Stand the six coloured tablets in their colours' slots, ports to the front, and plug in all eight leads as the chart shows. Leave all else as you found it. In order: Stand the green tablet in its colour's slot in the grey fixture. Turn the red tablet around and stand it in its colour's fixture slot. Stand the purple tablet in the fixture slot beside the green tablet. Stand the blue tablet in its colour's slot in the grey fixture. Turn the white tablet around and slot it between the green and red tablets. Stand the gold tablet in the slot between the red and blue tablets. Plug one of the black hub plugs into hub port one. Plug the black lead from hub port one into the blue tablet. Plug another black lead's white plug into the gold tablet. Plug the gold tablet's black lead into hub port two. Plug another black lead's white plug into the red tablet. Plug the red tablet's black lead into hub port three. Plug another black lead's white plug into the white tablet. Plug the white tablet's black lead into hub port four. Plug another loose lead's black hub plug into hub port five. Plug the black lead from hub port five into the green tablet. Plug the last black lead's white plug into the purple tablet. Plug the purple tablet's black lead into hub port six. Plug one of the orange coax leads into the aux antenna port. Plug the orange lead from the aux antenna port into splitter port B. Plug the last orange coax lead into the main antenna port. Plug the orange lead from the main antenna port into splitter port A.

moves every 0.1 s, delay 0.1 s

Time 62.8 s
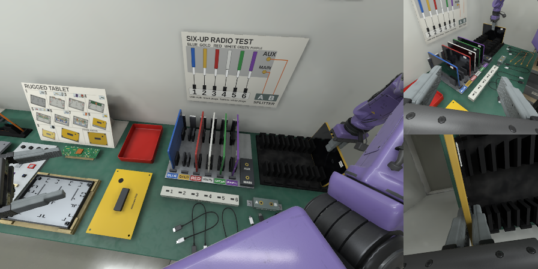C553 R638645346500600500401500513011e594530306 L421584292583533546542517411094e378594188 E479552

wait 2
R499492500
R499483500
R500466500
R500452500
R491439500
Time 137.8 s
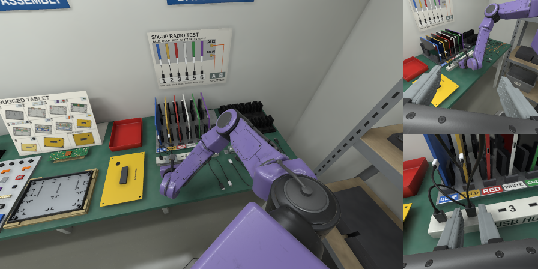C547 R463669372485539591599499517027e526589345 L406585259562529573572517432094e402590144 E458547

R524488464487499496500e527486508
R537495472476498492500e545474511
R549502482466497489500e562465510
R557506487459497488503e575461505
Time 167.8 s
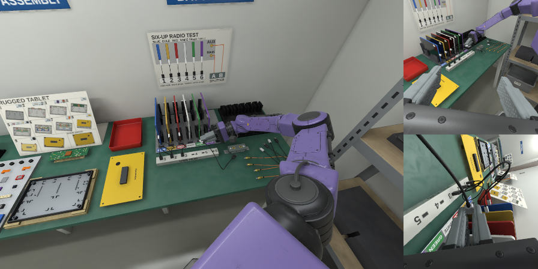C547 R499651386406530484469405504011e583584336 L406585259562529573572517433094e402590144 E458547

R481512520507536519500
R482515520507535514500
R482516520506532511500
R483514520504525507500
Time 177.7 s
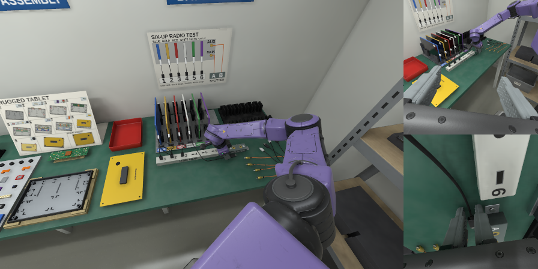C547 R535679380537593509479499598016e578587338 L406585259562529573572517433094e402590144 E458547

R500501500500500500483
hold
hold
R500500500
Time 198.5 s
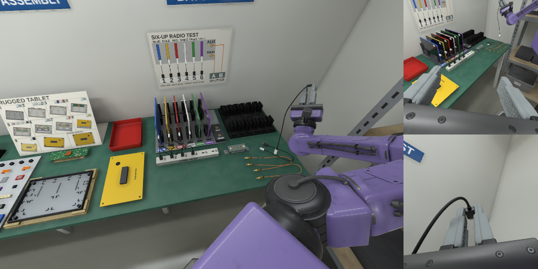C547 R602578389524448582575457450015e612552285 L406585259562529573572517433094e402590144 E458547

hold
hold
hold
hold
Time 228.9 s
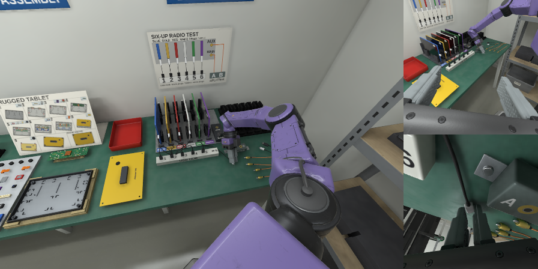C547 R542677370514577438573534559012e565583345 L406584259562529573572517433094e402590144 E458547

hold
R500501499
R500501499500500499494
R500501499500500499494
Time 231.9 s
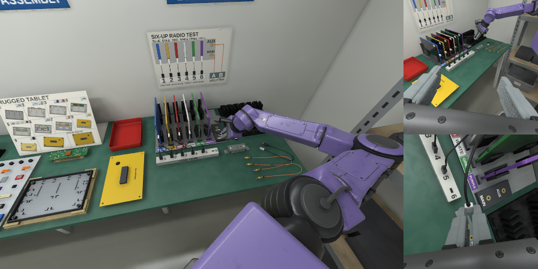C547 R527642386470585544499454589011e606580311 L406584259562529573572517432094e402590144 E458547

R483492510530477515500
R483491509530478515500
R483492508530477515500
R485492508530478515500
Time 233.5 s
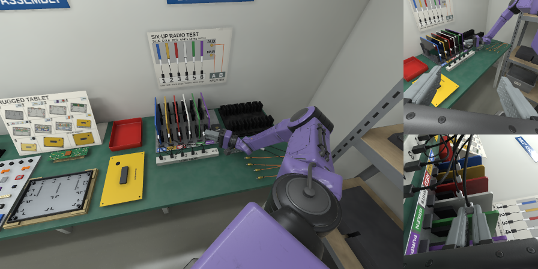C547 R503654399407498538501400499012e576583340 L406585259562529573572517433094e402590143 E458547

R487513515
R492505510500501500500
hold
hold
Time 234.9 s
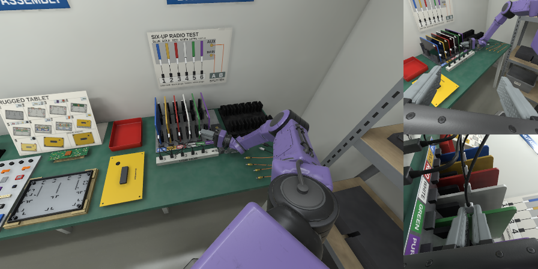C547 R500657405408497539502400499012e568588343 L406585259562529573572517433094e402590144 E458547

R499500507
R499499508
R499499509
R498499512
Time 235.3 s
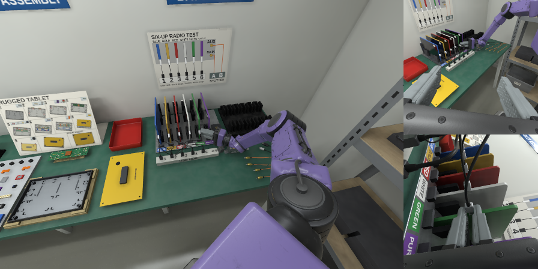C547 R499657407408497538502400499012e567588344 L406585259562529573572517433094e402590144 E458547

R498499514
R500502502500500500500
R500501502500502500500
hold
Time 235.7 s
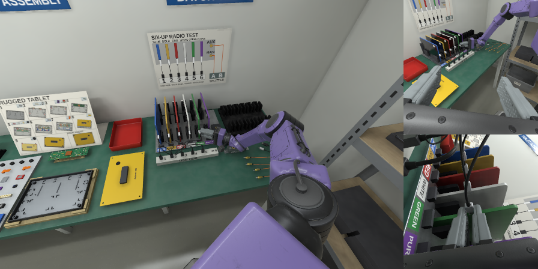C547 R499657408407498536502400499012e565589345 L406584259562529573572518433094e402590145 E458547

hold
hold
hold
R499499502500502500500
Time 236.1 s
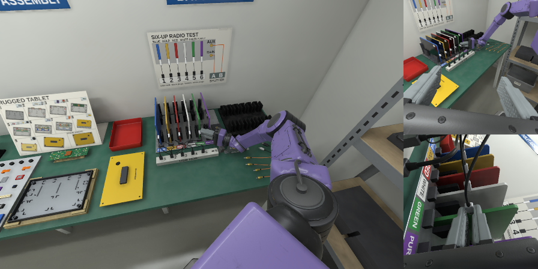C547 R499657407407498538502400499012e566589344 L406585259562529573572517433094e402590144 E458547

R499499501500502501500
R500499499500503501500
R501498498500507500500
R502497497500511500500
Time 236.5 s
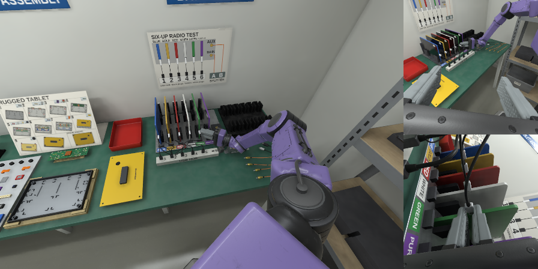C547 R499657407408497539503400499012e567588343 L406585259562529573572517433094e402590144 E458547

R502497497499510500500
hold
hold
hold
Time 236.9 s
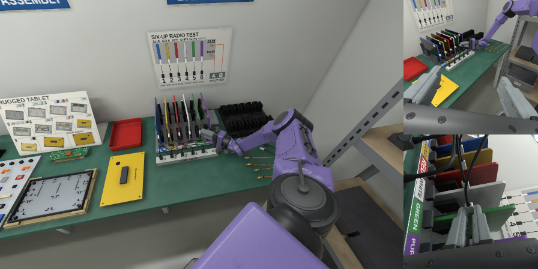C547 R500657406412498548502400499012e570586342 L406585259562529573572517433094e402590144 E458547

hold
hold
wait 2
R501500500
hold
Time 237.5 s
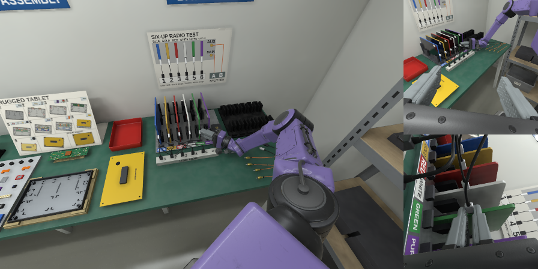C547 R500657406412498548502400499011e571586342 L406585259562529573572517433094e402590144 E458547

hold
R501500500500500499500
R500501500500499499500
R500502502500498499500
R499502504
R499501506500499499500
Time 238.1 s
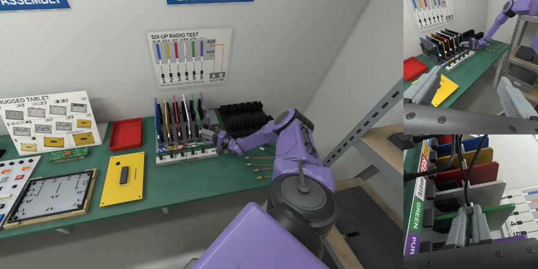C547 R500657406412498548502400499011e571586342 L406585259562529573572517433094e402590144 E458547

R498501506
R498501508
R498501510
R497500512
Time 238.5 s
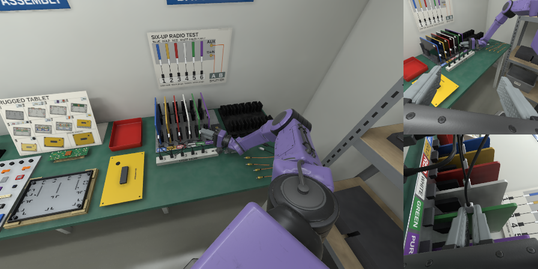C547 R500657407411499546501400499011e569587343 L406584259562529573572517433094e402590144 E458547

R497500514
hold
R498501510
R500501502500501500500
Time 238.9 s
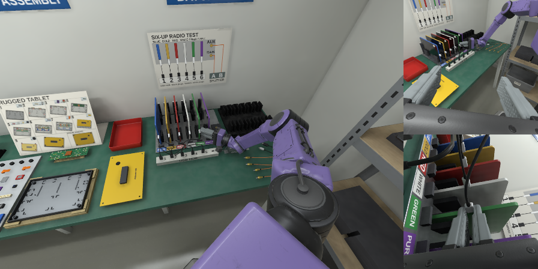C547 R499657409411499545501400499011e568587344 L406585259562529573572518433094e402590144 E458547

hold
hold
hold
hold
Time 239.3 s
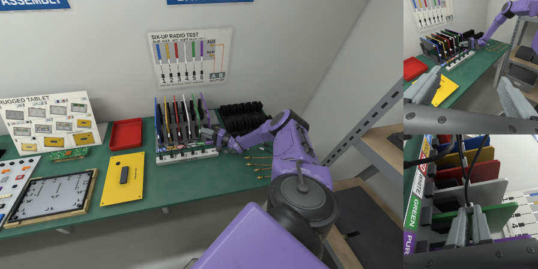C547 R500657408411499545501400499011e568587343 L406585259562529573572517433094e402590144 E458547

hold
R500501501500500500500
hold
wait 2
R500501501500500500514
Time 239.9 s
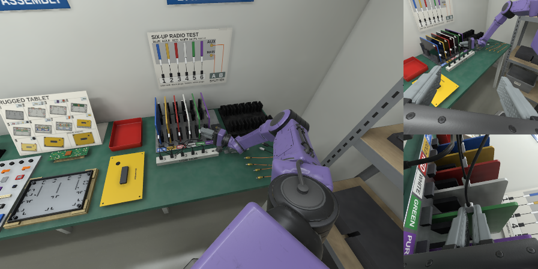C547 R500657408411498545501400499011e568587343 L406585259562529573572517433094e402590144 E458547

R500501501500500500511
hold
hold
R500499499
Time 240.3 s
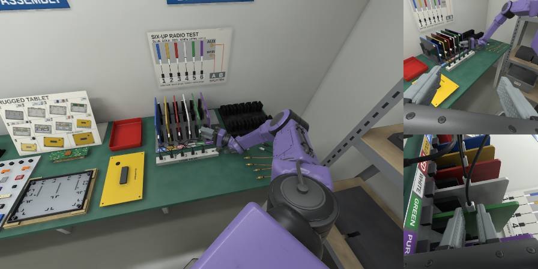C547 R500657408411499545501400499022e568587343 L406585259562529573572517433094e402590143 E458547

hold
hold
hold
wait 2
R500500500500502500500
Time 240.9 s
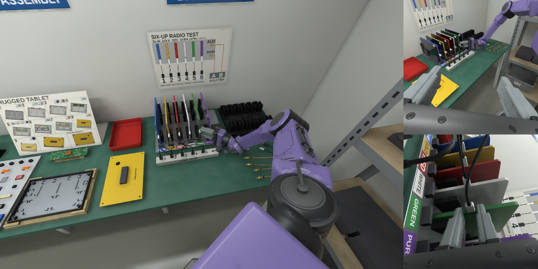C547 R500657408411499545501400499022e568587343 L406585259562529573572517433094e402590144 E458547

R499500501
hold
hold
R500500500
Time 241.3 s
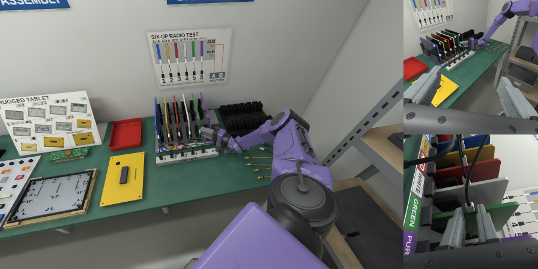C547 R500657409412498547501400499022e568587343 L406585259562529573572517433094e402590144 E458547

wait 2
R509500495
R519501491
R532500484500500499500
R541498480501499497500
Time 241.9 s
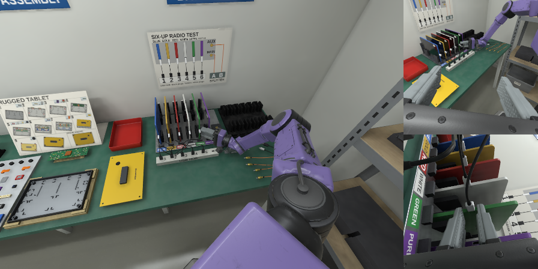C547 R502657407412499547501400499022e570587342 L406585259562529573572517433094e402590144 E458547

R549491480506496491500
R554484481511491484500
R558480483516487476500
R561481484519484471500
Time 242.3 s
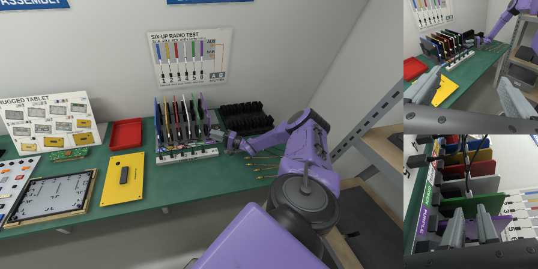C547 R515655402410503544494400495022e581582337 L406585259562529573572517432094e402590144 E458547

R565488485521482468500
R570495487523482465500e545496451
R575501490524481463500e532493461
R577505492525481462500
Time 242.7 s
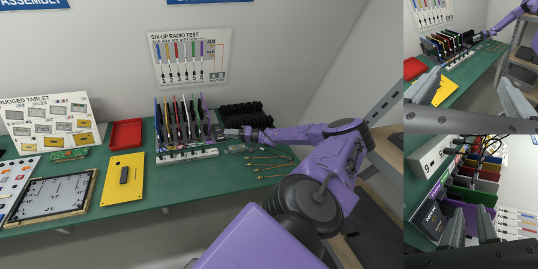C547 R536650396408527529464413468022e601578319 L406584259562529573572517432094e402590144 E458547

R578508493525481462500
R578511493524481462500
R579517493524481462500
R578522493524481462500
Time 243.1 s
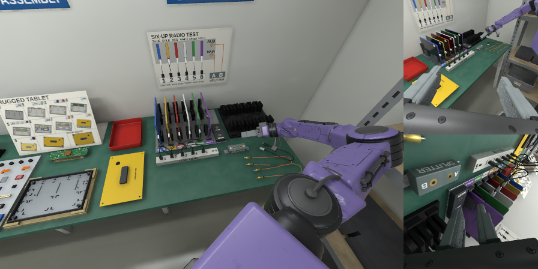C547 R557652394418552524445439442022e606575313 L406584259562529573572517432094e402590144 E458547

R575528494523481464500
R570531495521483466500
R558530495517486472500
R546525496514489478500
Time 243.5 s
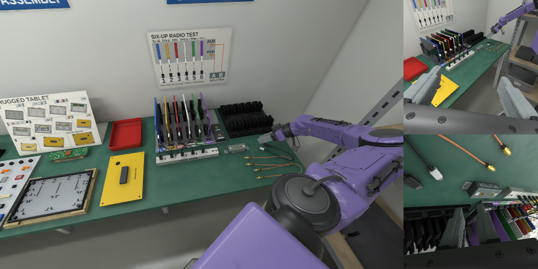C547 R579660392437574525443478421022e608573309 L406584259562529573572517433094e402590144 E458547

R531517498509492485500
hold
hold
hold
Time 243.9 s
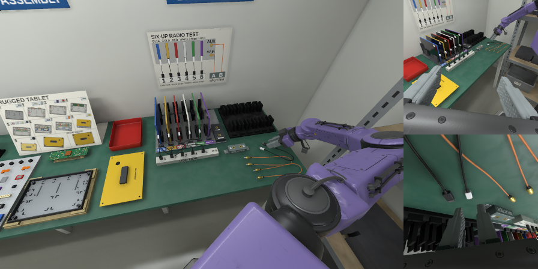C547 R591666391450582529449499414022e609573307 L406584259562529573572517433094e402590144 E458547

hold
hold
R496508501
R491516503501501500500
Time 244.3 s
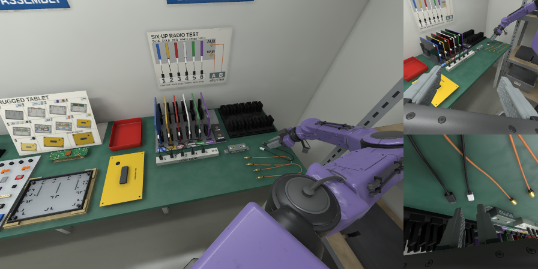C547 R592666391451582529449500414022e609573307 L406584259562529573572517433094e402590144 E458547

R487523505
R486525507
R487524508
R488522508
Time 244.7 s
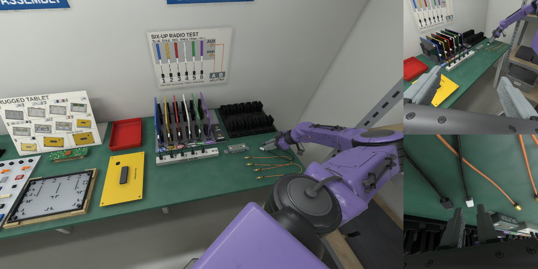C547 R588673392451582530449500414022e607575310 L406584259562529573572517433094e402590144 E458547

R491517506
R493512504
R497507502
R498503501
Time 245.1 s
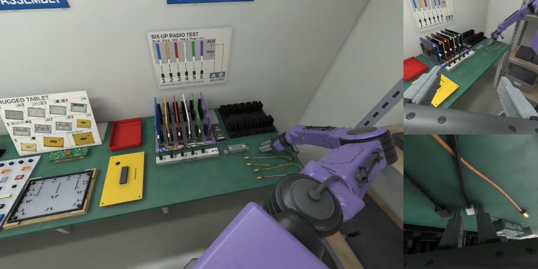C547 R585678394451582530449500414022e604578316 L406584259562529573572517433094e402590144 E458547

hold
R499503501500500500478
hold
hold
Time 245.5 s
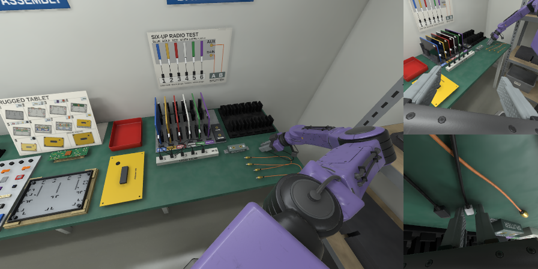C547 R585678395451582530449500414011e604578316 L406584259562529573572517433094e402590144 E458547

hold
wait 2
R498495501
R498486501
R498470502502500502500
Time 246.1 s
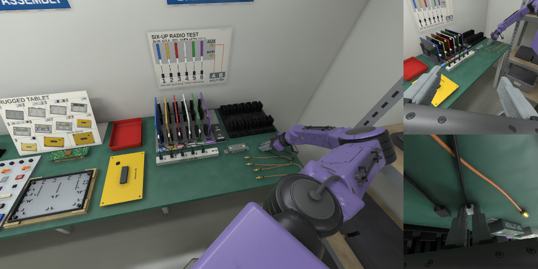C547 R585678395451582530449500414012e604578316 L406584259562529573572517433094e402590144 E458547

R500454502504501505500
R500441503508502509500
R501433504512503513500
R501429505514503515500
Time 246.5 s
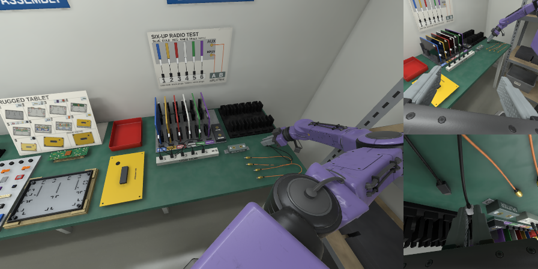C547 R585665395447578535447502415012e608575309 L406584259562529573572517432094e402590144 E458547

R501428506516503515500
R501427506516503514500e512497462
R501427506517502513500e509497465
R502426506517501511500e507499469
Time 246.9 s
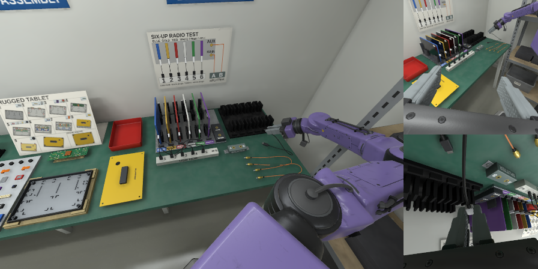C547 R585643397438563548443507418012e613573296 L406584259562529573572517432094e402590144 E458547

R503426505517501510500e506500472
R503426504517500509500
R502427502517499508500
R498427499515497508500
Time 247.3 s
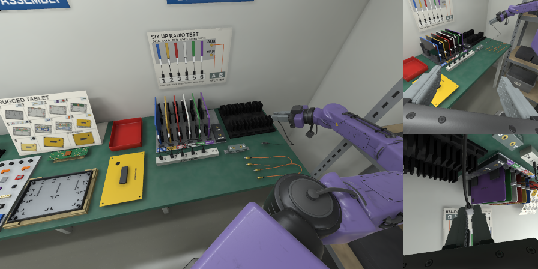C547 R586621398433547558442516420012e615572287 L406584259562529573572517432094e402590144 E458547

R493428494513493509500
R482431487509489510500
R472436480506484512500
R460446473502480514500
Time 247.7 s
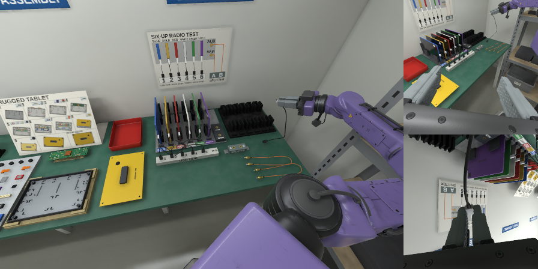C547 R582596396424532557447521418012e615573281 L406584259562529573572517432094e402590144 E458547

R452456467498477516500
R445469462494476519500
R442480459491476521500
R440488458488478524500
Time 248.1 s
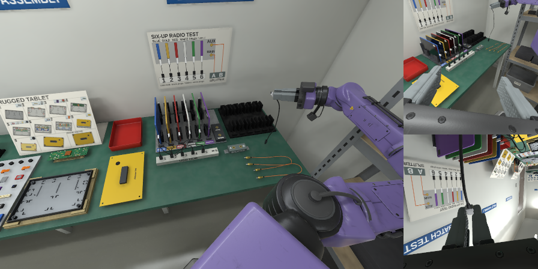C547 R569586387410520540462511408012e615574281 L406584259562529573572517433094e402590144 E458547

R441493458485480525500e499513501
R441498458481482526500e499512500
R441504459477482525500e499510502
R444513463473483523500e499508506
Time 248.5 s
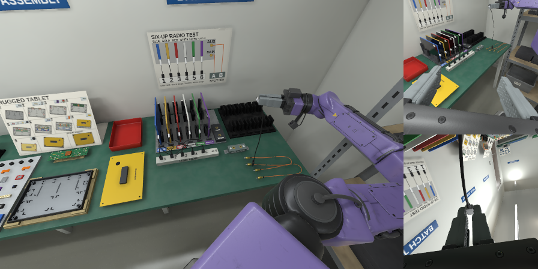C547 R550584374402500518482489402012e615578281 L406585259562529573572517433094e402590144 E458547

R448521468471483519500
R458531477470486514500
R467538486470489510500
R476544494471492506500
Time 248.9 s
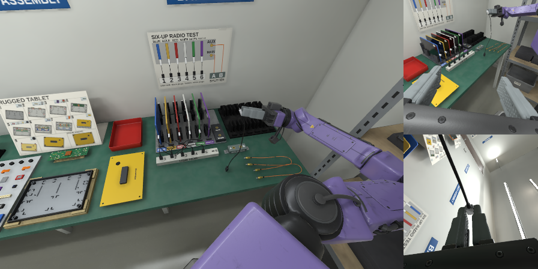C547 R535590365402483505503459409012e615580284 L406585259562529573572517433094e402590144 E458547

R482546501472495503500
R486547508473497501500
R489547514473499500500
R489546521474500500500
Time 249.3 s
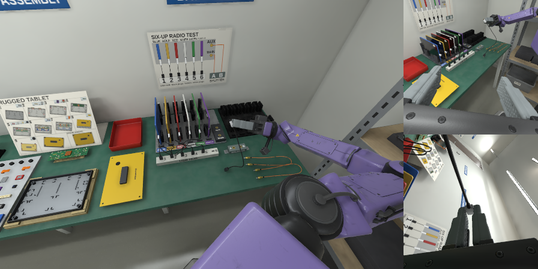C547 R529604365402480504510434425012e613581291 L406585259562529573572517433094e402590144 E458547

R488546526474502500500
R486546534474504499500
R484547539474506499500
R484550543474507498500e474499552
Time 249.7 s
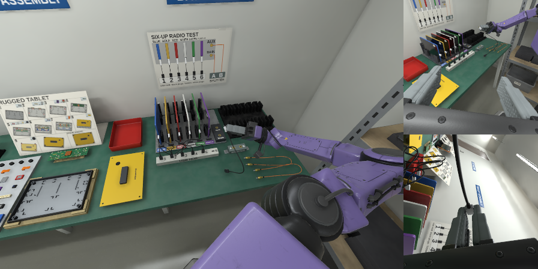C547 R525618373402481511510416446012e610583302 L406585259562529573572517433094e402590144 E458547

R484553544474509498500e468494556
R484557542474510498500e455486563
R486559540475512497500e440479572
R489560539477513496500e430483568
